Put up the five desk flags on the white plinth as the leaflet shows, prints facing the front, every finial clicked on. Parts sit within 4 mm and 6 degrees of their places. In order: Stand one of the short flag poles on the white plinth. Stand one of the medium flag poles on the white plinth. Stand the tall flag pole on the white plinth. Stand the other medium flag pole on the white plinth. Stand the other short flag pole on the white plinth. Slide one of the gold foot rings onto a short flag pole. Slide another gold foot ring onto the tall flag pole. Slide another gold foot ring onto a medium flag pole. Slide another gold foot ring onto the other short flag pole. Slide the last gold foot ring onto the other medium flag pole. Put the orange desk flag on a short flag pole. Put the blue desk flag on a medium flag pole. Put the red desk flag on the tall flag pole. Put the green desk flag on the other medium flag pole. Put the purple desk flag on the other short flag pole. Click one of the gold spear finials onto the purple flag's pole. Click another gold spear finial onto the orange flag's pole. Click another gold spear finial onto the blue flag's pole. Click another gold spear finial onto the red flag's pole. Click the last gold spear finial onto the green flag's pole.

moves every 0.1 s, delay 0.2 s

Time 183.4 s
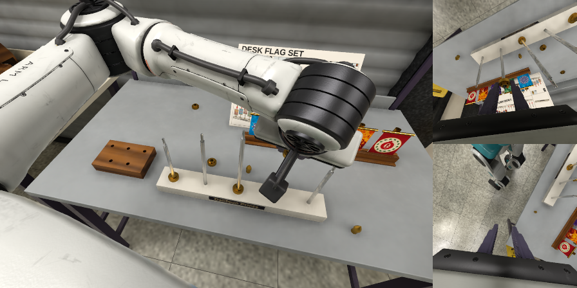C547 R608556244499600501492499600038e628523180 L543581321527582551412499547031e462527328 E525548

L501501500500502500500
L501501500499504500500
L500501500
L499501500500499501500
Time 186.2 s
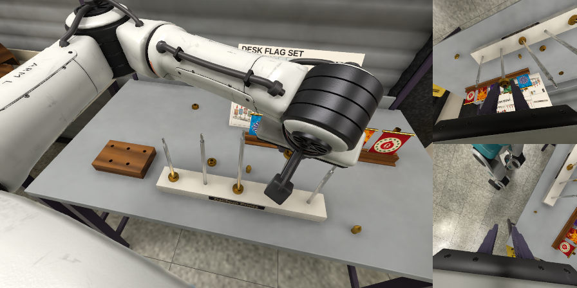C547 R608556244499600501492499600038e628523180 L543581321525582552410499545031e464527328 E525548

L498501500499499500500
L499501501499497500500
hold
L499501501500501500500
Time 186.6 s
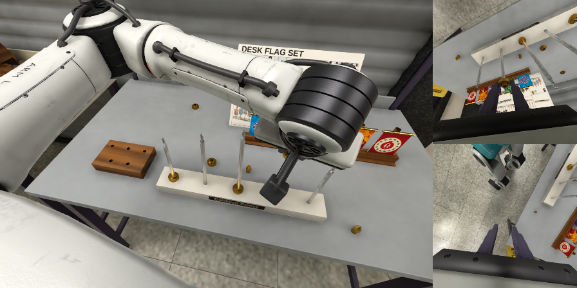C547 R608556244499600501492499600038e628523180 L543581320526582551411500546031e463527328 E525548

L499501500500503500500
L500501500500503500500
L500501501500500501500
L499501502500497501500
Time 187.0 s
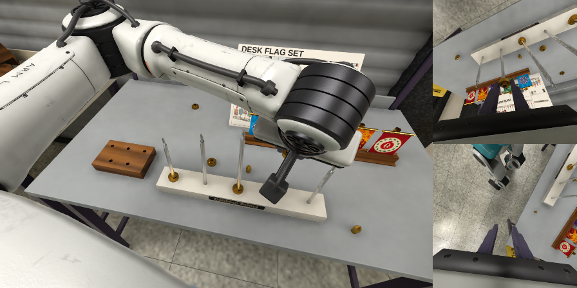C547 R608556244499600501492499600038e628523180 L543581321527582551411500546031e462528328 E525548

L501501500500497500500
L501501498
L500501499500502500500
L499500500500504500500
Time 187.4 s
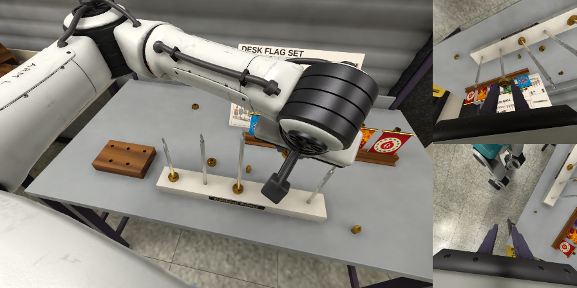C547 R608556244499600501492499600038e628523180 L543581321525582551411499545031e463528328 E525548

L499501501500501500500
L500501502500497500500
L500501502
L501501501
